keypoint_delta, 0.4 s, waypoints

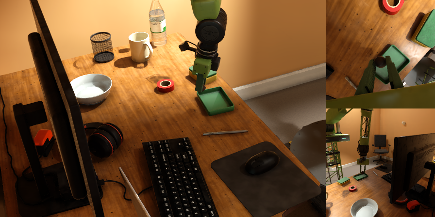R 44 859 1330, -17 98 14, 33 -7 94, 27. Base. Camera 930, -5 57 82, 100 9 0

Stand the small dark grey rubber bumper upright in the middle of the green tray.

R558510508451480503427481490 B500500500
